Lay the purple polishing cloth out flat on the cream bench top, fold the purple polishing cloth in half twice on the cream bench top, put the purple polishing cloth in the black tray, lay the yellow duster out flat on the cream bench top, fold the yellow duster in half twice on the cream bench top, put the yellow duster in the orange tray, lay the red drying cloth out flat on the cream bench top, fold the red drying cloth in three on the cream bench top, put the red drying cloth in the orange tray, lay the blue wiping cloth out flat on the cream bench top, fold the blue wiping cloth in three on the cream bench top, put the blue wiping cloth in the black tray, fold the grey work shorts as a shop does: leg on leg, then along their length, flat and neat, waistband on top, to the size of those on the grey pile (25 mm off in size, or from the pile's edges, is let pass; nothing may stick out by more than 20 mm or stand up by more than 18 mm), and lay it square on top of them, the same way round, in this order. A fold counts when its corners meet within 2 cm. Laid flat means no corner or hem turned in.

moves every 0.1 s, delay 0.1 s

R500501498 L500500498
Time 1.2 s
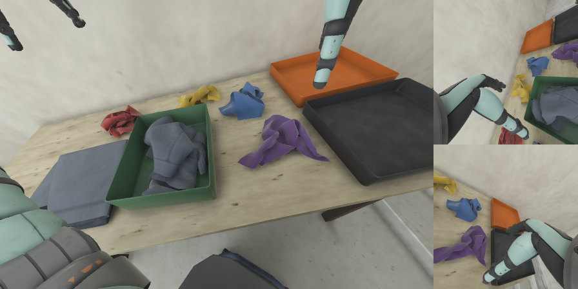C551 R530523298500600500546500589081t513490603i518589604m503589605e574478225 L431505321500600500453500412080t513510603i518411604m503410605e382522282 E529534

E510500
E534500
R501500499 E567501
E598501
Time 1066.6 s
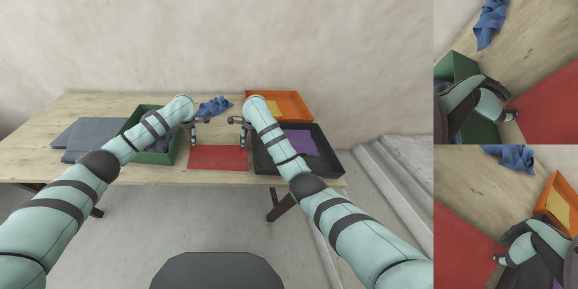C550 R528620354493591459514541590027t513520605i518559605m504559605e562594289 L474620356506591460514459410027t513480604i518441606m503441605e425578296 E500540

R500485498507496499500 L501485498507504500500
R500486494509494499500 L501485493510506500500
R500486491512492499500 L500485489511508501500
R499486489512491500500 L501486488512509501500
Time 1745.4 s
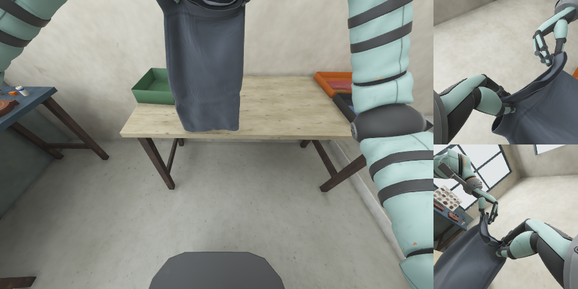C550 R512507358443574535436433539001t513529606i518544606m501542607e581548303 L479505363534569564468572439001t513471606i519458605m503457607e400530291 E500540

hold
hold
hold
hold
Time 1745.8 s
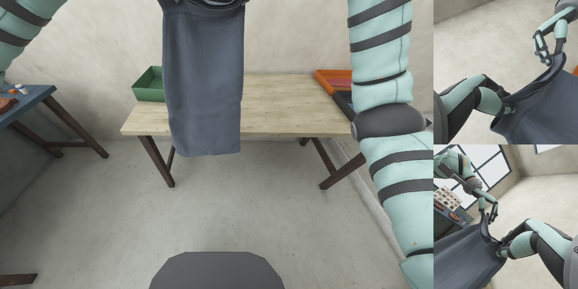C550 R512508358443575535436434539001t513529606i518544606m501542607e581548300 L479506363534570563468572438001t513471606i519458605m503457607e400529288 E500540

hold
hold
hold
hold
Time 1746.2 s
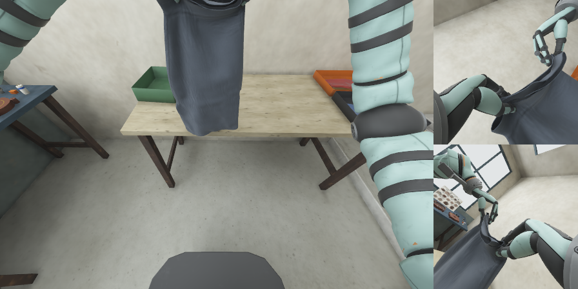C550 R512507358443575535436433539001t513529606i518544606m501542607e581548301 L479505362534570564468572438001t513471606i519458605m503457607e400529289 E500540

R500504498 L500504497
R499509497 L499508496
R499514498 L498514497
R499519499 L498519498
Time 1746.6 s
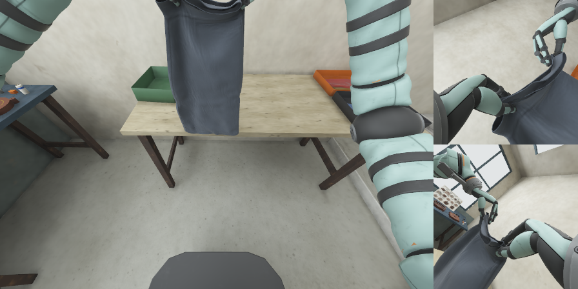C550 R512509358443575535436433539001t513529606i518544606m501542607e582549301 L479507362533570564468572438001t513471606i519458605m503457607e399530289 E500540

R498521499 L498521499
R498521499 L498520499
R498521499 L498520498
R499520499 L499520497
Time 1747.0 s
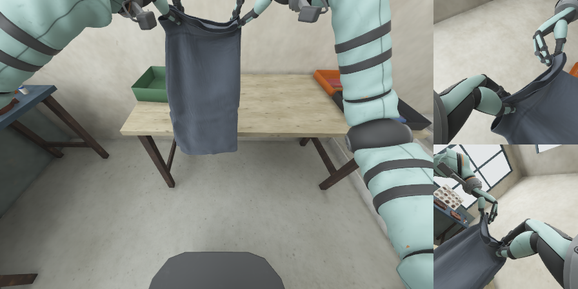C550 R511519358443574535437433539001t513529606i518544606m501542607e583558299 L477517362534569564468572438001t513471606i519458605m503457607e396537288 E500540

R499520499 L500519498
R500521500 L500520500
R500521501 L500521501
R500520501 L500520501
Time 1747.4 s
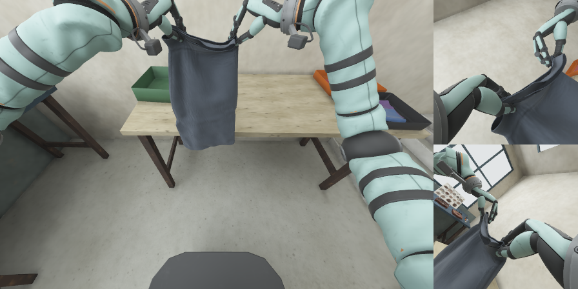C550 R511527358443575535437433539001t513529606i518544606m501542607e584564298 L477525362534570564468572438001t513471606i519458605m503457607e395541287 E500540

R500520501 L500520501
R500520501 L500520501
R501520501 L500520501
R501520502 L500520501
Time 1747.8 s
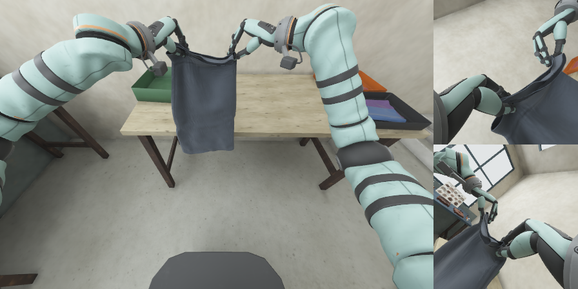C550 R510536360443575535437433539001t513529606i518544606m501542607e584570296 L477534363534570564468572438001t513471606i519458605m503457607e394547287 E500540

R501517502e496512497 L500516501
R500512501 L500511501
hold
L500502498
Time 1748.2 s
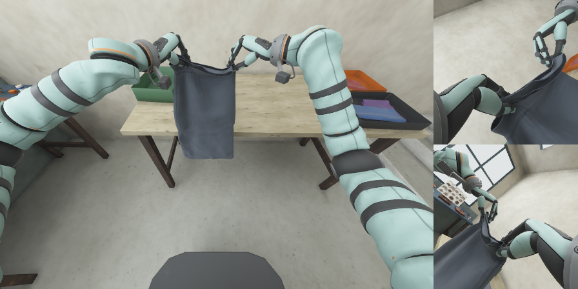C550 R511543361443575535436433539001t513529606i518544606m501542607e583575295 L477541364534570563468572438001t513471606i519458605m503457607e394552287 E500540

R501500498
hold
hold
hold
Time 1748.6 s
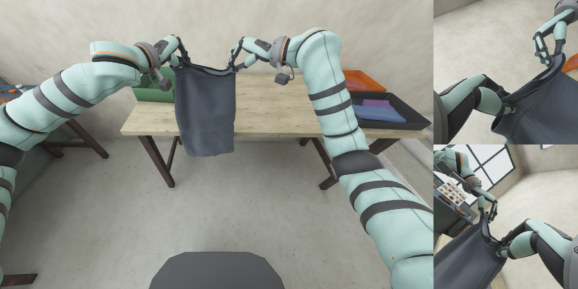C550 R511544361443575535436433539001t513529606i518544606m501542607e583575295 L477542364534570563468572438001t513471606i519458605m503457607e394552287 E500540

R499502502 L500502502
R499505505 L501504506
R499508508 L501507509501500501500
R500509511 L500508511
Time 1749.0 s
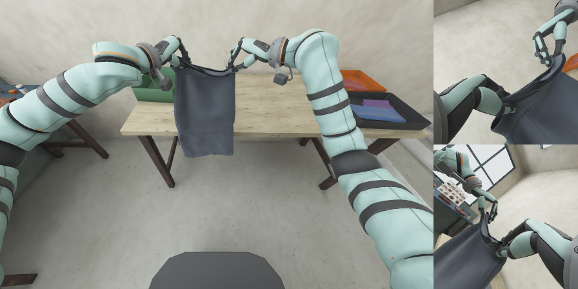C550 R510545362443575535436433539001t513529606i518544606m501542607e583576295 L477543366534570563468572438001t513471606i519458605m503457607e394553287 E500540

R499510512 L500509513e506502504
R499510512 L501509513
R500510512 L500509513
R500510513 L500509513
